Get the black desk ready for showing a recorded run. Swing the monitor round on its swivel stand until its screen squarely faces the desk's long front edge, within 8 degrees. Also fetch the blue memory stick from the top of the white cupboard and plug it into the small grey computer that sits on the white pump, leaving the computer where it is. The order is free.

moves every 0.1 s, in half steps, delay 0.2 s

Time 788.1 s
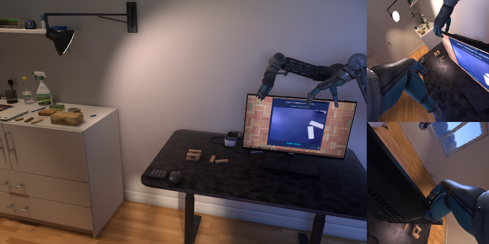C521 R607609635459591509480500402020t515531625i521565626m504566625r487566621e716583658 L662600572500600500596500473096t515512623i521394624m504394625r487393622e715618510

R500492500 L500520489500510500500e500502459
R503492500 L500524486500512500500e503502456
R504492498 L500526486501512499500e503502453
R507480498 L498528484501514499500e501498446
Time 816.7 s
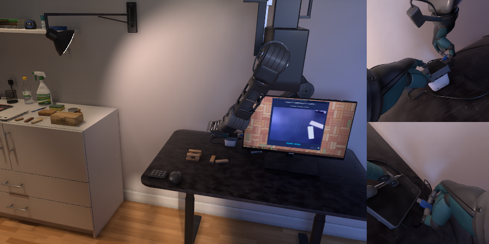C521 R601694695514599501508498600006t518532606i519560608m507546563r490543555e675605666 L570695680528592529472536411000t533422595i531385619m505460564r490462559e563618569

L503514500494498503500
Li496508503
Li496509504
hold
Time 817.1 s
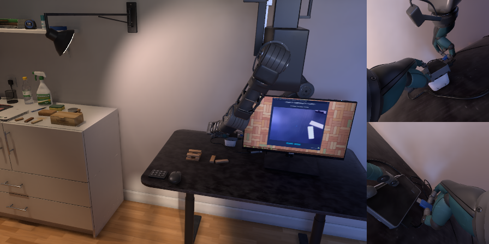C521 R601694695514599501508498600006t518532606i519560608m507546563r490543555e675605666 L570695680528591529472537411000t533422595i531385619m505460564r490462559e563618569

R501500499499500499500 L503518500i495510504
R500502497 L503520500i495511504
R501500501500500500500 Li495512505
Li494513505
Li494514505
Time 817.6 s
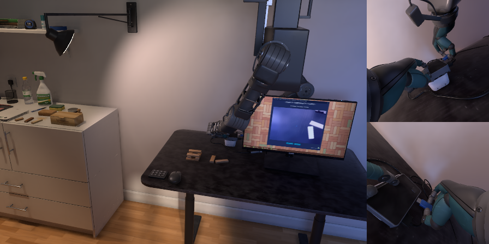C521 R601694694515599501508498600006t518532606i519560608m507546563r490543555e675606666 L570696680528591530472538412000t533422595i531385619m505460564r490462559e564618569

Li494515505
Li494515505
Li494515505
R500500500 L500522497i494516505
hold
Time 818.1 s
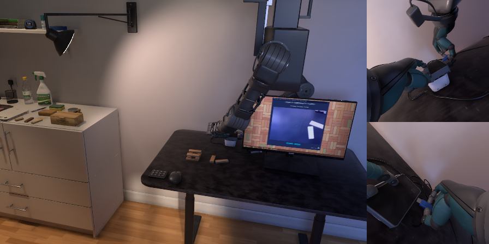C521 R602694695515599501508498600006t518532606i519560608m507546563r490543555e675605666 L570695681529591530472538412000t533422595i530387620m505460564r490462559e564618569

Li494517505
hold
Li494517506
hold
Li494518506
L501524496i494519506
hold
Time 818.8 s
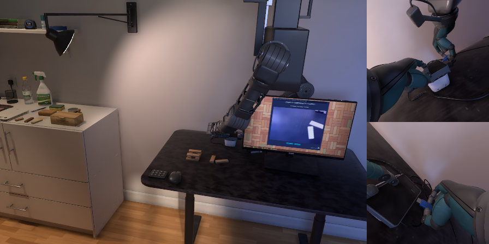C521 R602694694515599501508498600006t518532606i519560608m507546563r490543555e675605666 L570695681529591531472539412000t533422595i530387620m505460564r490462559e564618570

Li494520506
hold
hold
Li493520505
hold
Li493521505
Li494521505
hold
Li494521505
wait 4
L498524493
L498522493
L498520493i495521505
